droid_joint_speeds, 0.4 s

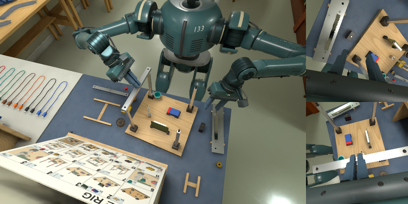R joints 87 51 -59 110 -68 85 -22, 421 -122 269, 6 57 -82, 100 -10 0, 4. L joints 106 65 -91 129 -82 79 -95, 383 196 182, 22 -22 -95, 32 -90 29, 43. Torso joints 346. Base. Camera 775 105 805, -47 -22 -86, -32 94 -6

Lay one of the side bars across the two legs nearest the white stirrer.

[-0.05, 0.03, -0.01, 0.03, -0.03, -0.04, -0.02, 1.00, 0.00, 0.00, 0.00, 0.00, 0.00, 0.00, 0.00, 0.60, 0.000, 0.000, 0.000, 0.000]
